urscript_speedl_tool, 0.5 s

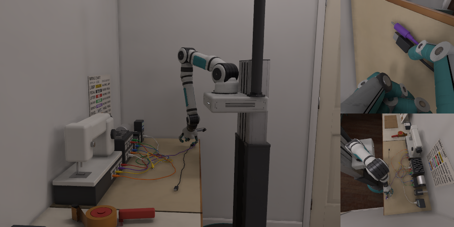R 125 515 2058, -8 73 68, -71 44 -55, 42, tips 0 25 113, 37 -12 146, -16 -19 81, -23 31 146, -30 -10 148. Base. Camera 561, 0 15 99, 100 0 0

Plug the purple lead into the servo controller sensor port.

speedl(in_tool([0.002, 0.024, 0.011, 0.06, 0.05, 0.17]), a=5)
rq_move(186)
set_thumb([0.000, 0.000, 0.000])
set_index([0.000, 0.000, 0.000])
set_middle([0.000, 0.000, 0.000])
set_ring([0.000, 0.000, 0.000])
set_little([0.000, 0.000, 0.000])
set_base([0.000, 0.000, 0.000])
